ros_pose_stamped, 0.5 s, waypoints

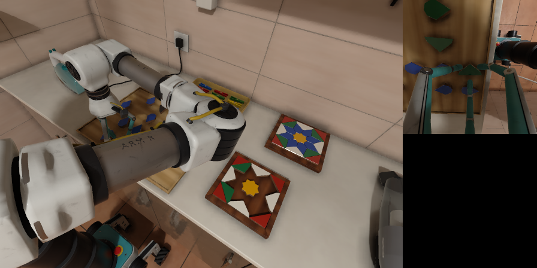R 362 24 46, 0 0 -100, -89 46 0, 43, tips 0 -28 199, 24 14 200, -24 14 200. Base. Camera 144 -430 598, 56 31 -76, 54 -84 5
pose: {position: {x: 0.3619, y: 0.0236, z: 0.0456}, orientation: {x: 0.518, y: -0.855, z: 0.002, w: 0.000}}
gripper: {position: 0.0433}
thumb: {thumb_x: 0.0000, thumb_y: -0.0280, thumb_z: 0.1993}
index: {index_x: 0.0243, index_y: 0.0136, index_z: 0.1998}
middle: {middle_x: -0.0243, middle_y: 0.0144, middle_z: 0.1999}
base: {forward: 0.0000, left: 0.0000, turn_left: 0.000}

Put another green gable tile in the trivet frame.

pose: {position: {x: 0.3606, y: 0.0265, z: 0.0259}, orientation: {x: 0.517, y: -0.856, z: -0.002, w: 0.002}}
gripper: {position: 0.0434}
thumb: {thumb_x: 0.0000, thumb_y: -0.0270, thumb_z: 0.1998}
index: {index_x: 0.0229, index_y: 0.0132, index_z: 0.1998}
middle: {middle_x: -0.0228, middle_y: 0.0135, middle_z: 0.1999}
base: {forward: 0.0000, left: -0.0001, turn_left: 0.000}
